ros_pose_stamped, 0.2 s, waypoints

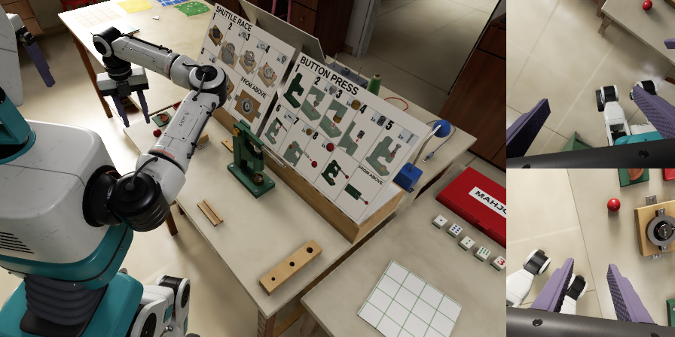R 449 -10 173, 0 0 -100, 46 -89 0, 52. L 378 227 343, 0 0 -100, 0 -100 0, 128. Base. Camera -255 -506 833, 65 12 -75, 18 -98 0
right_pose: {position: {x: 0.4489, y: -0.0102, z: 0.1731}, orientation: {x: 0.972, y: 0.235, z: -0.002, w: 0.000}}
right_gripper: {position: 0.0519}
left_pose: {position: {x: 0.3776, y: 0.2267, z: 0.3430}, orientation: {x: 1.000, y: 0.001, z: 0.001, w: 0.002}}
left_gripper: {position: 0.1280}
base: {forward: 0.0000, left: 0.0000, turn_left: 0.000}

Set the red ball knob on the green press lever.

right_pose: {position: {x: 0.4492, y: -0.0110, z: 0.1730}, orientation: {x: 0.972, y: 0.235, z: -0.001, w: -0.001}}
left_pose: {position: {x: 0.3777, y: 0.2262, z: 0.3431}, orientation: {x: 1.000, y: 0.001, z: 0.000, w: 0.000}}
base: {forward: 0.0000, left: 0.0000, turn_left: 0.048}
